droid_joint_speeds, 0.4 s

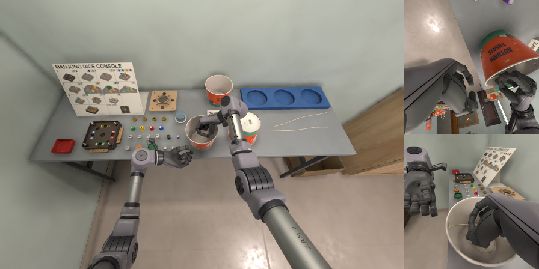R joints 48 -11 47 41 -91 -40, 579 0 914, -45 27 -85, 49 87 2, 0, tips 16 40 108, 21 50 109, 5 45 62, -12 43 56, -28 40 51. L joints 8 7 80 -106 80 -74, 489 43 950, 32 -92 23, 13 28 95, 5, tips 16 -32 108, 22 -60 109, 5 -43 74, -11 -41 66, -27 -37 59. Torso joints 502. Base. Head 0 62. Camera 224 0 1596, 47 0 -88, 0 -100 0

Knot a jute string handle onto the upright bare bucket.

[-0.13, -0.02, 0.23, 0.06, -0.15, -0.23, 1.00, 0.000, 0.000, 0.000, 0.000, 0.000, 0.000, 0.000, 0.000, 0.000, 0.000, 0.000, 0.000, 0.000, 0.000, 0.000, 0.00, 0.00, 0.00, 0.00, 0.00, 0.00, 0.95, 0.000, 0.000, 0.000, 0.000, 0.000, 0.000, 0.000, 0.000, 0.000, 0.000, 0.000, 0.000, 0.000, 0.000, 0.000, 0.000, 0.000, 0.000, 0.000, 0.00, 0.00]
